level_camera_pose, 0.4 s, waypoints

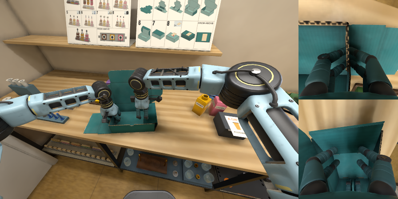R -29 420 349, 3 100 9, -6 9 -99, 48, tips 18 -32 131, 19 31 131, -19 30 130, -19 -30 131. L -204 482 340, 0 100 1, -100 0 -6, 0, tips 19 5 129, 19 -7 129, -19 -3 130, -19 8 130. Base. Head 0 43. Camera 498, 0 68 73, 100 0 0
R493605337503600509494509401048t500500500i500500500m500500500r500500500 L449621335500600501400500494000t500500500i500500500m500500500r500500500 B500500500 E500500

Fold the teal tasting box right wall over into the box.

R496604338508597522467523409061t500496500i500510501m500507501r500493500 L449625335500600500400500494000t500471479i500540464m500539464r500459465
